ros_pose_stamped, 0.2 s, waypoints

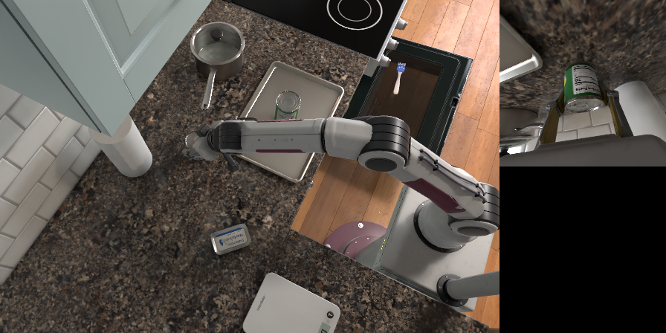R 793 132 49, 56 -10 -82, 18 98 0, 66. Camera 419 516 1083, 17 -35 -92, -89 -45 1
pose: {position: {x: 0.7925, y: 0.1318, z: 0.0485}, orientation: {x: 0.084, y: 0.950, z: -0.025, w: 0.299}}
gripper: {position: 0.0663}

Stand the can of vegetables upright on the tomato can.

pose: {position: {x: 0.7929, y: 0.1316, z: 0.0703}, orientation: {x: 0.086, y: 0.950, z: -0.026, w: 0.299}}
gripper: {position: 0.0541}
